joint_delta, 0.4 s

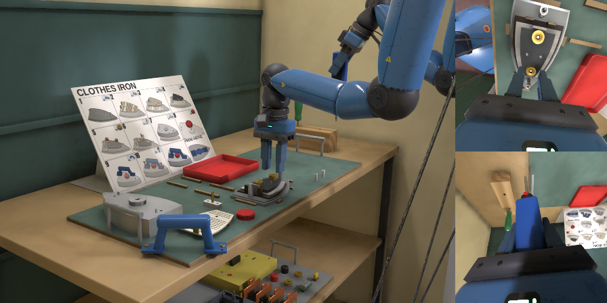R joints 17 -1 135 14 -106 -20, 463 -280 289, 50 8 -86, -17 99 0, 46. L joints -14 2 95 0 -98 -76, 442 124 75, 0 1 -100, 100 0 0, 30. Torso joints 769. Base. Camera -165 1154 427, 57 -78 -26, -81 -59 1

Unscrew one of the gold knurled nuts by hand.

R500500502500498500490 L500499495502506500500 B500500500
